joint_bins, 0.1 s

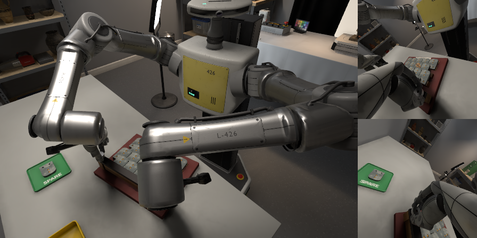R joints 118 27 -121 65 -52 105 -18, 605 -82 82, -1 0 -100, -50 -87 0, 17, tips 16 33 134, 26 65 136, 7 68 135, -12 46 60. L joints 104 63 -93 97 147 -72 -76, 577 171 82, -1 1 -100, 49 87 1, 19, tips 16 -33 134, 25 -67 135, 7 -68 135, -12 -47 60. Torso joints 556. Base. Camera 771 408 589, -58 -50 -64, -63 78 -4

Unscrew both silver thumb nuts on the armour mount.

131 130 130 138 117 121 114 6 128 128 128 128 128 128 128 128 128 128 128 128 134 134 118 138 126 149 147 8 128 127 127 128 128 128 128 128 128 128 128 128 129 128 128 128
